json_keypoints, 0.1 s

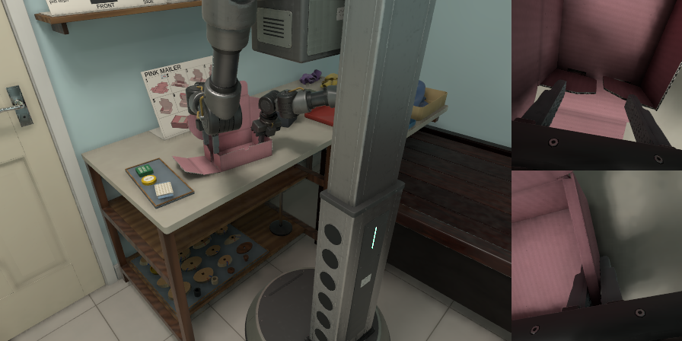R 449 -95 26, 31 -2 -95, -10 -100 -1, 10. L 483 125 77, 1 0 -100, -100 9 -1, 76. Base. Camera -575 685 676, 69 -50 -52, -60 -80 -3
{"right": {"points": [411.7, -93.1, 140.4, 450.3, -80.3, 26.5, 447.5, -110.1, 26.1]}, "left": {"points": [481.4, 124.7, 197.1, 434.8, 129.3, 76.7, 530.2, 120.6, 77.6]}, "base": [0.0, 0.0, 0.000]}

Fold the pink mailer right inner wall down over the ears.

{"right": {"points": [413.2, -93.6, 132.4, 451.4, -81.3, 18.4, 448.6, -110.0, 18.0]}, "left": {"points": [481.0, 125.5, 189.9, 433.1, 130.3, 70.0, 528.6, 121.3, 69.9]}}
